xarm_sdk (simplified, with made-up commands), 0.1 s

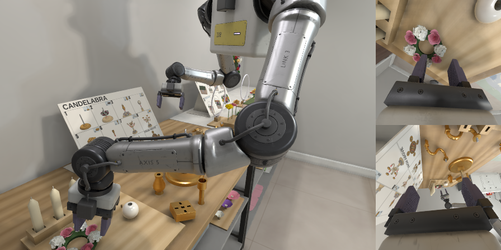R 222 -255 201, 28 49 -82, -86 50 0, 94. L 546 262 77, 16 -6 -98, -91 38 -17, 48. Base. Camera 484 715 473, -32 -88 -34, -94 33 2
right.set_servo_cartesian([222.0, -255.0, 200.8, 179.8, 34.8, -120.3])
right.set_gripper_position(850)
left.set_servo_cartesian([545.5, 262.4, 77.4, -170.0, 0.2, -112.3])
left.set_gripper_position(431)
base.move(0.0, 0.0, 0.0)

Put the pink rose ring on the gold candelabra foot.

left.set_servo_cartesian([546.5, 262.3, 73.4, -170.0, 0.2, -112.4])
